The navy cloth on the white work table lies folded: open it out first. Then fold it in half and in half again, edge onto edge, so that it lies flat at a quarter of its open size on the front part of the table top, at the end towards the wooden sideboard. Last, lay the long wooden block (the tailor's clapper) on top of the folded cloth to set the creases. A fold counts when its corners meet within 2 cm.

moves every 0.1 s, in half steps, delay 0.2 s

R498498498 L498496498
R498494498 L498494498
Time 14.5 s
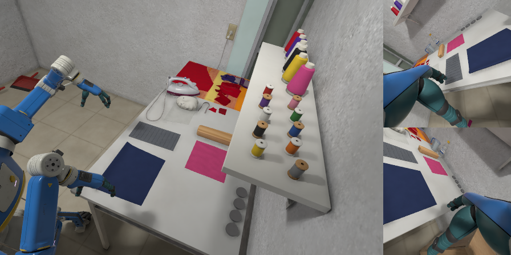C543 R443689353500600500599500516096t515488623i521606624m504606625e420686279 L409680465499600500401499483096t515512623i521394624m504394625e336687499

R498486498e500490500 L498486498e500488500
R500474498e500478498 L498474498e500476500
R498462498e500466498 L497462496e502464500
R497454496e500458500 L497452496e502456500
R497446496e500452502 L500444498e502450500
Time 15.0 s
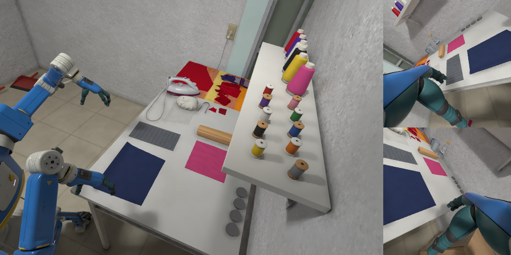C543 R443686353500600500599500516096t515488623i521606624m504606625e420684279 L409677466499600500401499483096t515512623i521394624m504394625e336684499

R500446498e500454502 L500446498e502450500
R500452498e500458502 L498454498e502456500
R498454498e500458500 L498454498e500458500
R498460498e500464500 L497460496e500462500
R497464496e500466500 L497462496e502466500
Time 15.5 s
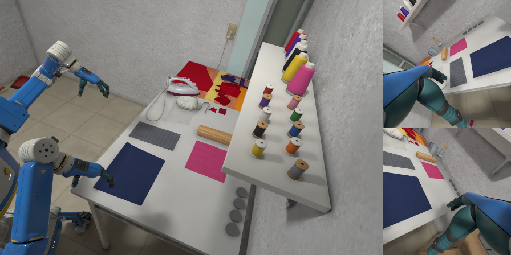C543 R443672353500600500599500516096t515488623i521606624m504606625e420671279 L409664466499600500401499483096t515512623i521394624m504394625e336672499

R499464496e500468498 L500464498e502466500
R500462498e500466500 L500460498e502464500
R498464498e500468500 L498464498e500466500
R498466498e500468500 L497464496e502466502
R498458498e500462500 L497458496e502460502
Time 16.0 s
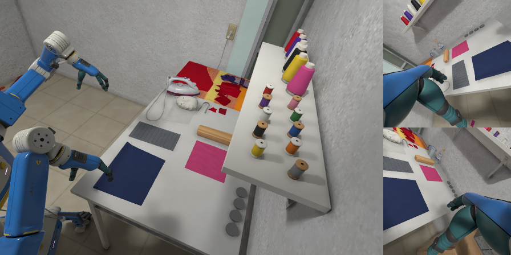C543 R443664353500600500599500516096t515488623i521606624m504606625e420662279 L409655466499600500401499483096t515512623i521394624m504394625e336662499

R498452498e500456500 L498452498e500456500
R497458496e500460498 L498458498e500460500
R497460496e500462498 L497458496e500462500
R500462498e500464500 L497460496e502464500
R500464498e500468500 L498464498e500466500
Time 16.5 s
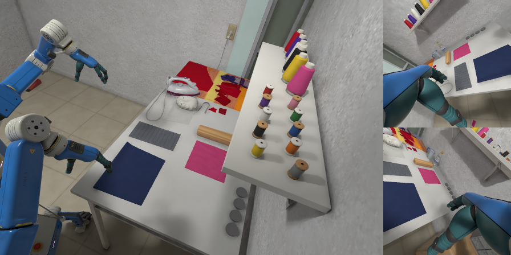C543 R443652353500600500599500516096t515488623i521606624m504606625e420651279 L409643466499600500401499483096t515512623i521394624m504394625e336651499

R498464498e500468500 L498464498e500466500
R497466496e500468500 L498464498e502468500
R497474496e499476496 L497474496e500476502
Re499484496
hold
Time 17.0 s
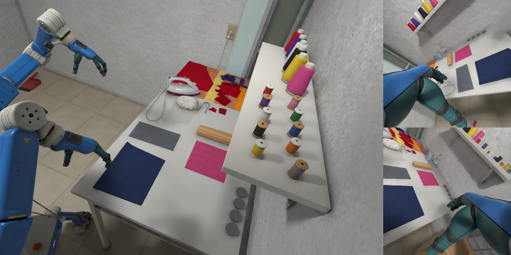C543 R443643353500600500599500516096t515488623i521606624m504606625e420642279 L409634466499600500401499483096t515512623i521394624m504394625e336642499

hold
L500494498
L498494498
hold
B501504497
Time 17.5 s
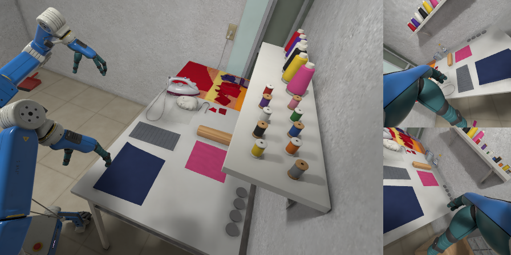C543 R443643353500600500599500516096t515488623i521606624m504606625e420640279 L409634465499600500401499483096t515512623i521394624m504394625e336641499

B503513490
B505524481
B507534473
B510543467
B512550461
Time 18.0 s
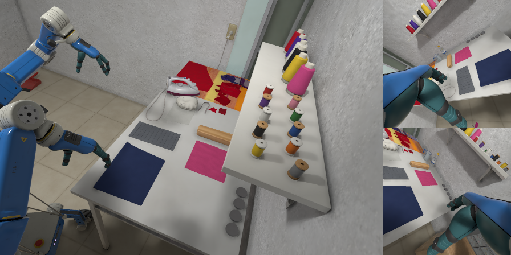C543 R443643353500600501599500512096t515488623i521606624m504606625e418640281 L414633467499600501401499488096t515512623i521394624m504394625e341640504

B514556455
B515560452
B516563450
B516563449
B516562450
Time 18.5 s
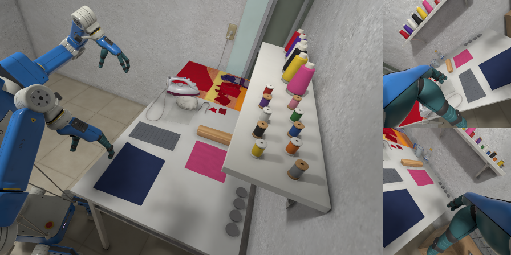C543 R443643365500600500600500496096t515488623i521606624m504606625e408639296 L433634482499600500400499504096t515512623i521394624m504394625e366641528

B515560452
B514555456
B512550461
B509542467
B507532474
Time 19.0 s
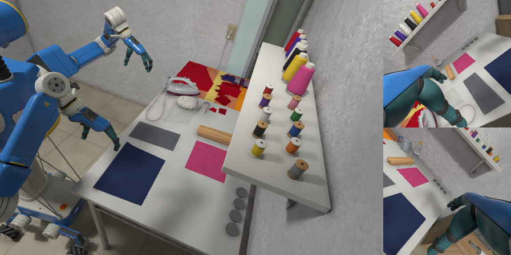C543 R447643376500600500597500478096t515488623i521606624m504606625e398640313 L458634493499600500402499522096t515512623i521394624m504394625e400640550

B505522482
B503511491
hold
hold
hold
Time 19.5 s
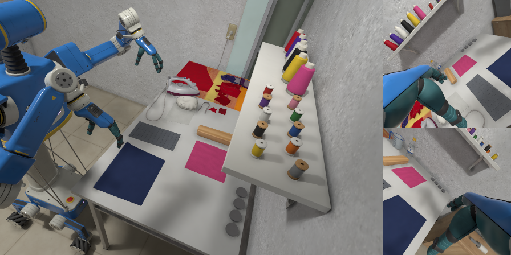C543 R448643380500600500596500471096t515488623i521606624m504606625e394640322 L468634496499600500404499529096t515512623i521394624m504394625e418640558

hold
hold
R507518503t500505501i500495501m500494500e493500493 L505538483t500495501i500505501m500506500e485500509
R512540498t500511501i500488501m500488500e481500483 L506578458t500489501i500512501m500512500e485510509
R509548492t500512501i500486501m500488500e476500480 L506594444t500488501i500514501m500512500e502528500
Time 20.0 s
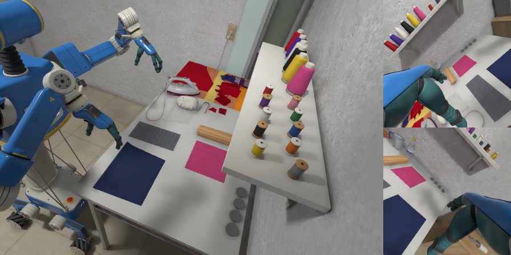C543 R448643379500600500596500471096t515488623i521606624m504606625e395640322 L468634494499600500404499529096t515512623i521394624m504394625e418640558

R509548492t500513500i500488500m500488500e476498482 L509592441t500487500i500512500m500512500
R511548494t500504500i500499500m500499500e479494486 L512592443t500496500i500501500m500501500
R514546497t500518500i500490500m500493499e483500487 L510594445t500482500i500510500m500507499
R512546500t500504500i500498500m500499500e490510492 L508596448t500496500i500502500m500501500
R512548500t501520499i500487500m500492500 L509594450t501480499i500513500m500508500
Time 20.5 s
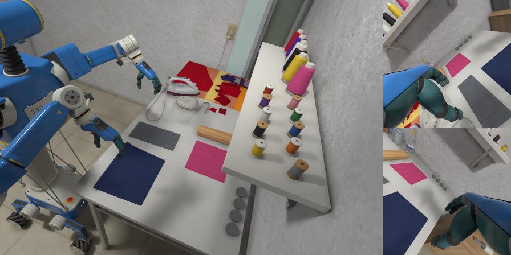C543 R452657378500600500596500471073t515503624i521591626m504592625e389639318 L471660480499600501404499529074t515497624i521409626m504408625e418646557

R514552497t500496500i500501500m500497501 L512588447t500504500i500499500m500503501
R515558495 L517584440
R517562495 L516578434
R518568497 L513572430
R518572497 L514562424
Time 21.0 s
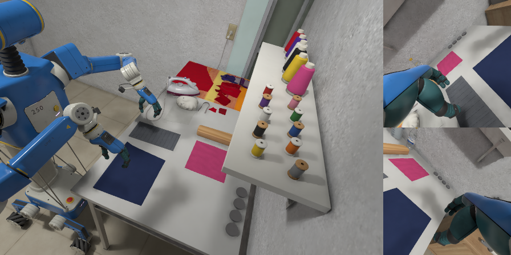C543 R456671378500600500596500471061t515510625i521585626m504586626e388644317 L475685465499600500404499529061t515490625i521415626m504414626e427660550

R518576497 L517554417
R519580494 L518550413
R523586492 L520546409
R525588493 L522540408500498498500
R526584495500498500500 L520532413
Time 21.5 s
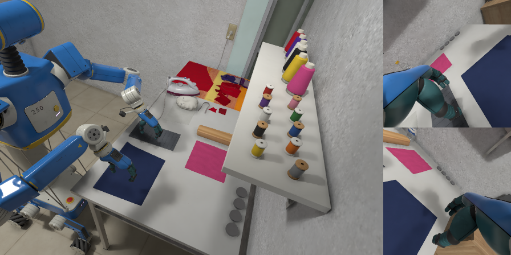C543 R462693376500600500596500471064t515508625i521586626m504586626e388656317 L480702443499600500404499529064t515492625i521414626m504414626e438674532

R516552497 L512518445
R504518499 L503504481
hold
R495494505500500498500
hold
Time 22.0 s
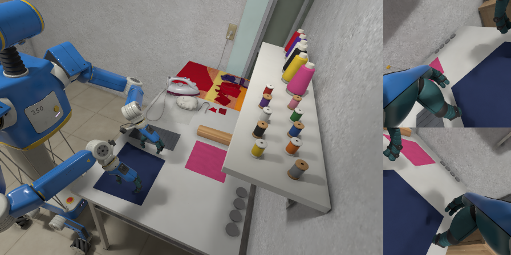C543 R467708375499600500596501472064t515508625i521586626m504586626e388664319 L483708428500600501404499528064t515492625i521414626m504414626e444680515

hold
hold
R498496498 L498496500
L498494500
R498494500
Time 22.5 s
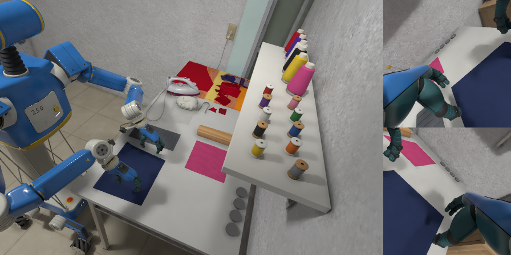C543 R467707375500600500596500471064t515508625i521586626m504586626e387665319 L483708428500600500404500528064t515492625i521414626m504414626e444680516

R498496500
hold
hold
R509526502 L506526497
R517556505 L515556491500502500500
R517566505500502500500 L515564491
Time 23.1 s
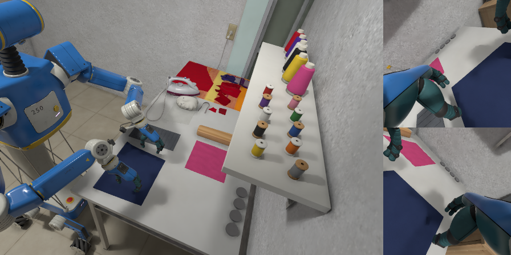C543 R467707375500600500596500472064t515508625i521586626m504586626e387664319 L483708428500600500404500528064t515492625i521414626m504414626e444680516

R513556502 L511556494
R504546499 L506546497
R500536500 L500536498
R498520500 L498520500
R500504500
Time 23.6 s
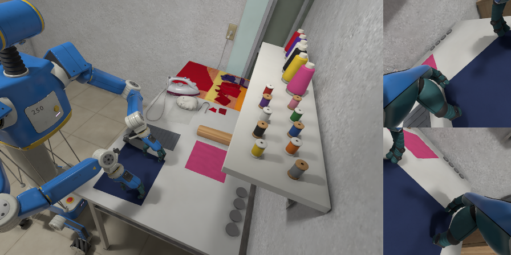C543 R471722376500600500596500471064t515508625i521586626m504586626e388672322 L487723426499600500404499529064t515492625i521414626m504414626e441686514

hold
L498498500
R498498500
R498502500 L498502500m500500499
R498506500 L498506500
R498508500m500501500 L498508500
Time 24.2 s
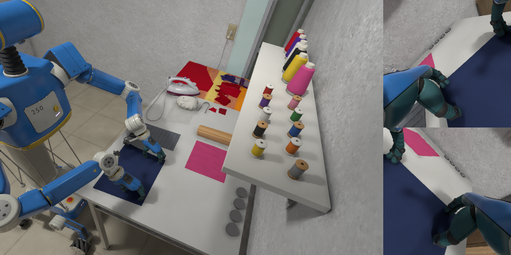C543 R471725376500600500596500471063t515508625i521586626m504586626e388674323 L487726426500600500404500529064t515492625i521414626m504414626e440688514

R498510500 L498510500
hold
Rm500501500
hold
Li500501499
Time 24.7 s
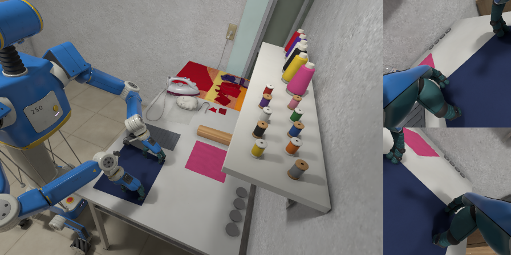C543 R471725376500600500596500471064t515508625i521586626m504586625e388674323 L487726426500600500404500529064t515492625i521413626m504414625e440688514

Rt500504500i500496500m500495500 Lt501496500i500504500m500505501
Li500505500
Li500506501
Rt500504500i500496500m500495501 Lt500496500i500505500m500505500
Ri500495500m500495500 Lt500496500i500505500m500505500
Rt501504500m500495500 Lt500496500i500505500m500505500
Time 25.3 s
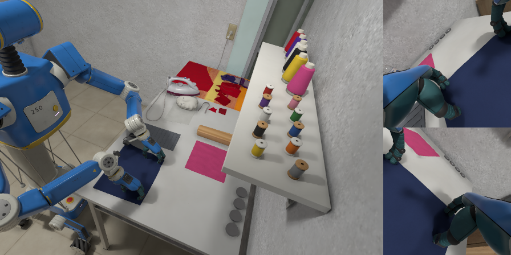C543 R471725376500600500596500471059t514509625i521583626m504582625e388674323 L486726426500600500404500529058t515491625i521418626m504418625e440688514

Rt501504500i500495500m500495500 L500510502500500502500t500495500i500505500m500505500
Rt501505500i500495500m500495500 Li500505500m500505500
R500510498500500500500i500495500m500495500 Lt501495500i500506500m500505500
Rt500505500i500494500m500495500 Lt501495500m500505500
Rt500505500i500494500m500495500 Li500506500m500505500
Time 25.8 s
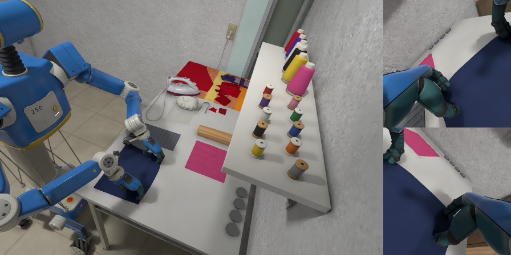C543 R471725376501600500596500471050t515511624i521577626m504575625e388674323 L487726426500600500404500529048t514488624i521423626m504426625e440688514

Rt500506500i500494500m500495500 Lt500495500i500506500m500505500
Ri500494500m500495500 Lt500495500i500506500m500505500
Rt500506500i500494500m500495500 L498512502t500495500i500506500m500505500
Ri500493500m500495500 Lt500495500i500507500m500505500
Rt500506500i500493500m500495500 Lt501495500i500507500m500505500
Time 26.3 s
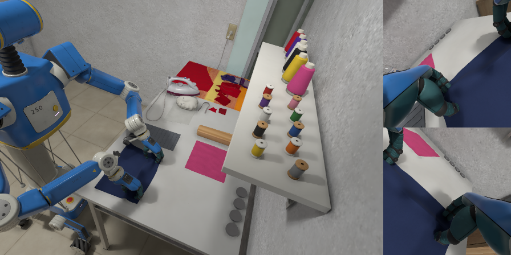C543 R471725376501600500596499471040t515514624i521570626m504568625e388674323 L487726426500600500404500529038t515483624i521429626m504432625e440688514

R498512498t501506500i500493499m500495500 Lt501495500i500508499m500505500
Rt501506500i500492499m500495500 L498510502t500495500i500508499m500505500
Rt500505500i500492499m500495500 L498510502t500495500i500507500m500505500
Rt500505500m500495500 Lt500495500m500505500
R498510500t500505500i500493500m500495500 L500512500t500495500i500505500m500505500
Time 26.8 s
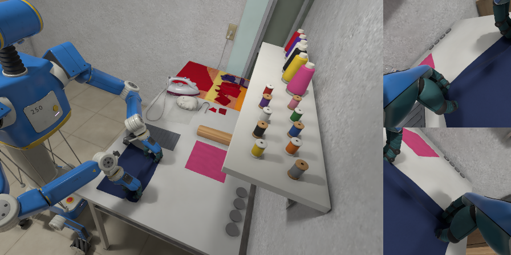C543 R471725376501600500596499471026t515520624i521562626m504561625e388675323 L486726426500600500404500529024t515478624i521439625m504440625e440688514

Rt500505500i500494500m500495500 Lt500494500i500506500m500505500
Rt500505500i500494500m500495500 Lt500494500i500506500m500506500
Rt500506500i500492499m500495500 L498510502t500493500i500506500m500506500
R498512498t500507500i500497499m500495500 Lt500498499i500501499m500506499
Rt500507500i500498499m500494500 Lt500494499i500505499m500502499
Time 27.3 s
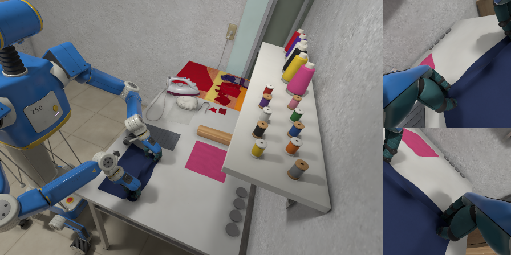C543 R471725376501600500596499471015t515525624i521556626m504554626e388675323 L487726426500600500404500529014t515474625i521445626m504446626e440688514

Rt500506499i499493498m500498499 Lt501486497i499510497m500504498
R500510498t501511497i499492497m500496498 Lt501480495i499512495m500505497
Rt501518495i499489496m500495497 Lt501478494i499513494m500506497
Rt501519495i499489495m500494497 Li499512495
R500510498
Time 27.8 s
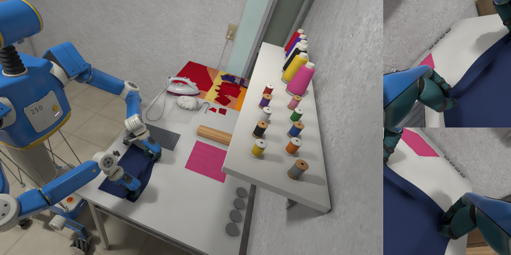C543 R470725376501600500596500471004t515530624i521547625m504549625e388674323 L486726426500600500404500529007t516472625i521450626m504449625e440688514

Rm501495498 L500510502
Ri499491496m501495498 Lt501482495
hold
Rt501517495 L502512502
Rm501494497
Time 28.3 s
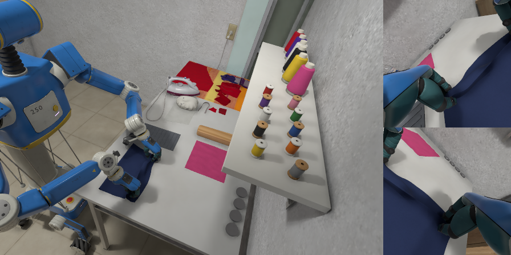C543 R470725376501600500596500471001t516531624i522547625m504548625e388675323 L486726426500600500404500529005t516470624i521450625m504450625e440688514

hold
Rt500518495
hold
R500508500 L500508502
R494488501 L495486505
R488464502 L489460506
R478440504500500498500 L481438510499500496500m501505498
R467428508499500496500m500494497 L472426513499500494500t500485495
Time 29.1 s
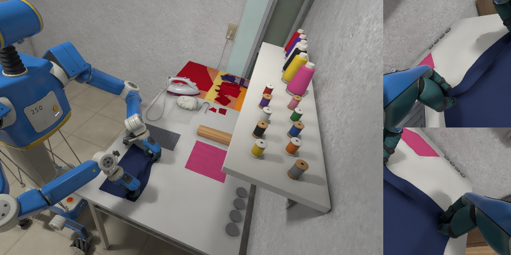C543 R470725376500600500596500471001t516531625i524547624m505547625e387674323 L486725427499600500404499529002t516469624i521452625m504450625e440688514

R461422511497500493500 L466420514499500494500i499510496
R464428513497500494500e498470488 L466426513501500494500
R477456506499500496500e499476492 L477454508t500484495m500504498
R490482502t500519494 L493482503500500498500m500505498
R498498500 Lt499483495
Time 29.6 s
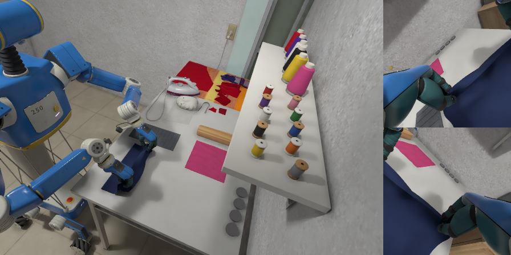C543 R463707378504600499596495471001t516531625i524546624m504547625e386667319 L479707429504600499404504529000t517467624i522452625m505452624e442682517

Li497510496
Lt499482495
Lm500505498
Li499511495
hold
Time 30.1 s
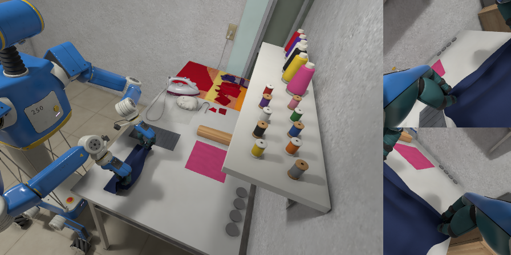C543 R462705379505600499596495471001t516531625i524546624m504547625e386666319 L479705430505600499404505529000t517468624i522453625m504452624e442682518

Lm501506498
Lt500481494
hold
Lm501505497
hold
R492486500 L492488501
R474454503 L472458503
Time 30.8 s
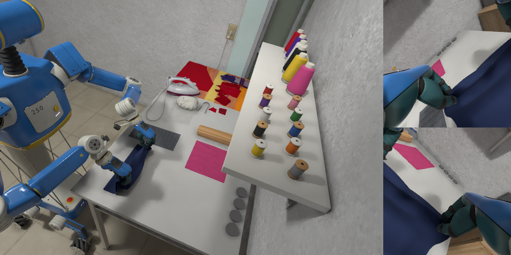C543 R462705379505600499596495471001t516531625i524546624m504547625e386666319 L479705430505600499404505529000t517468625i520454624m504453625e442682518

R458422506498500498500 L454428503500500498500e517470493
R450410505 L448414504
R450410505 L448412504500500498500e526442489
R450414505 L445412502e530414496
R456426504498500500500 L452424503500498500500e527406501
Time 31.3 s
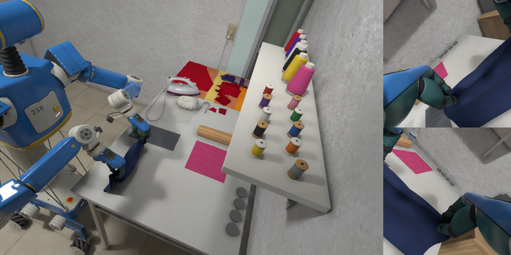C543 R455692379506600498595494471001t516531625i524546624m504547625e385660316 L471693430506600499404506529000t517468625i520454624m505453625e445676516

R474456503 L470456504e514442497
R490486502 Le504482497
L500498500
hold
hold
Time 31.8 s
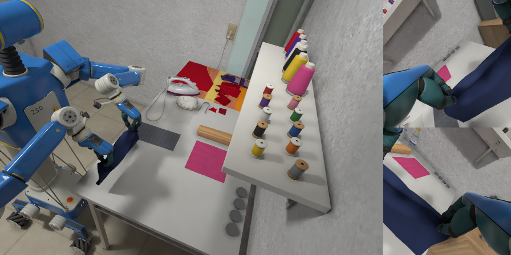C543 R446678380506600498595493471001t516531625i524546624m504547625e385652315 L462678431507600498404507528000t517468625i520454624m505454625e450660516

L496496501
R496496503
L496496501
hold
hold
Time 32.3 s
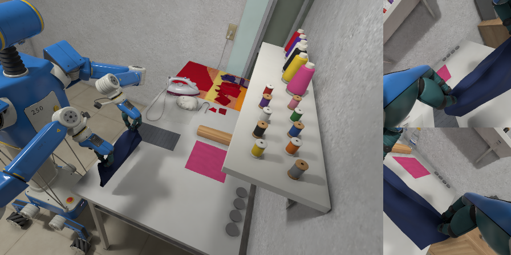C543 R446678380506600498595494471001t516531625i524546624m504547625e385652315 L462678431506600498404506528000t517468625i520454624m505454625e450660516

hold
hold
hold
hold
Lt500483495i500507497m500502498
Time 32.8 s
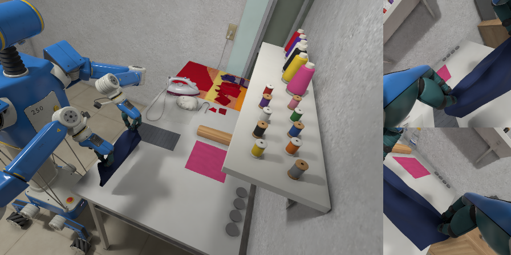C543 R446678381506600498595494471001t516531625i524546624m504547625e385652315 L462678431506600498404506528000t517468625i520454624m505454625e450660516

Lt499490497i501495501m500495499
Lt498496499i501487502m500489500
Lt498499499i500489500m500489500
Lt498501500i500491499m500490501
Li500496499m500495500
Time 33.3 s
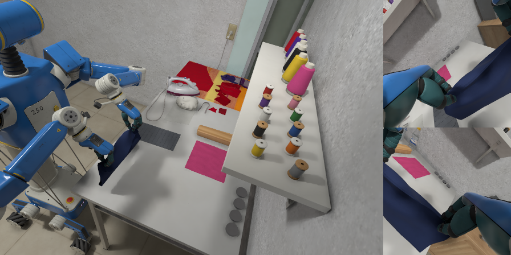C543 R446678381506600498595494471001t516531625i524546624m504547625e385652315 L462678431506600498404506528001t517465624i521448626m504449624e450660516

Li500499500m500499500
Lt500497500i500501500
Lt501491498i500505499m500503499
Lt502486495i499508497m500505498
Lt502487495i499508497
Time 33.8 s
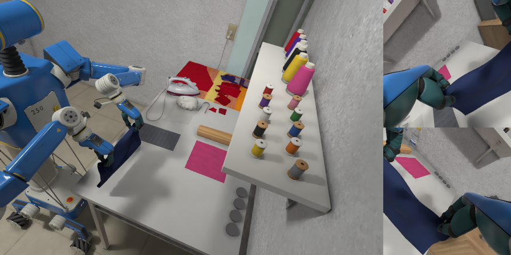C543 R446678380506600498595494471001t516531625i524546624m504547625e385652315 L462678431506600498404506528010t515465624i521440625m504440625e450660516

Lt501492497i500505498
Lt500493498i500505499m500502500
Lt500492497i500506498
Lt500491497
Li499507498m500503499
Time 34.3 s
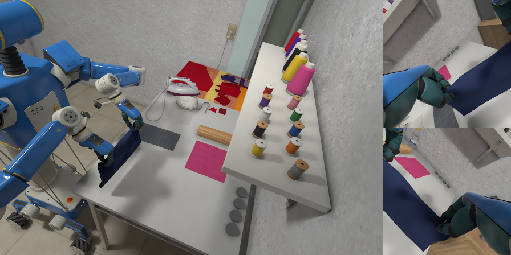C543 R446678381506600498595494471001t516531625i524546624m504547625e385652315 L462678431506600498404506528000t516458622i521443624m504443624e450660516

hold
Lt501490497
Lm500503499
Lt501489496i500507497
Li500508497m500504499
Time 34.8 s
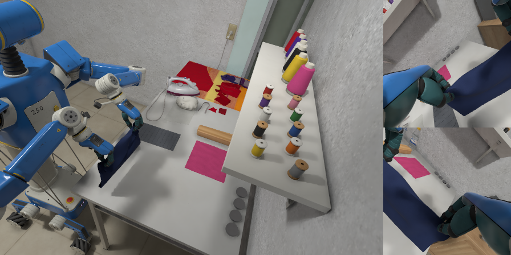C543 R446678381506600498595494471001t516531625i524546624m504547625e385652315 L462678431506600498404506528000t516458623i520444625m504444624e450660516

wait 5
R494524501502498498500 L497526505e494492522
R494552499 L500554508e488502533
R505562495 L513562504e488518523
R524562489 L531558494
R542562484 L546556487
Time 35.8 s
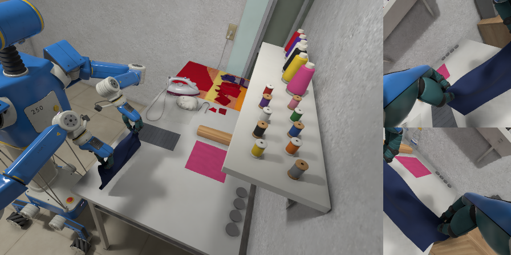C543 R446683380507600498596493472001t516531625i524546624m504547625e383655314 L462684431506600499404506528000t516458623i521444625m504445625e449660519

R554564482 L554558486
R556564481 L558562485
R556560481e506524511 L561564487e492542491
R556558481e508524513 L559564487
R552552484e511524514 L555558490
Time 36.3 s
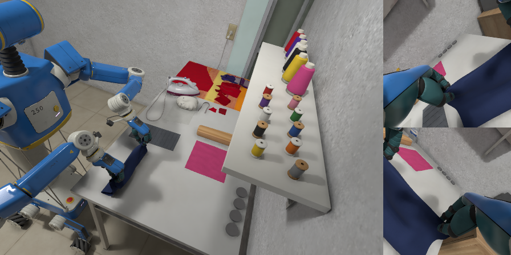C543 R456699377506600499596493472001t516531625i524546624m504547625e382664316 L472699429506600499404506528000t516458623i521444625m504445625e447667519

R531530490e508514509 L533534494500500498500
R509508496
hold
hold
hold
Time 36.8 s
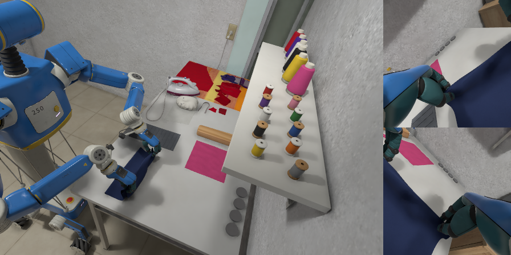C543 R468712374507600499596493472001t516531625i524546624m504547625e384668318 L485713425506600499404506529000t516458623i521444625m504445625e446674516

hold
hold
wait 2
Rt500518494i496492496m500495497 Lt500490496
Rt500512497i497499499m500502499 L500496502t500497499i500503499m500500499
Rt499505499i498509501m500510500 Lt499505500i500498500m500496500
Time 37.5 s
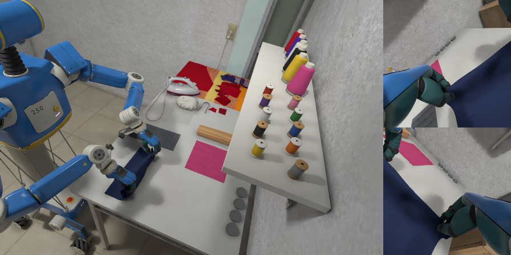C543 R468712374507600499596493472001t516531625i524546624m504547625e384669318 L484713425506600499404506529000t516458623i521444625m504445625e446674517

Rt499501500i499513501m501513500 Lt499509501i500496501m500495501
Ri499512500m501511500 Lt499509501i500495501m500495501
Ri499509499m500508500 Lt499507501i500496501
Ri500504500m500502500 Lt500502500i500499500m500499500
Ri501500500
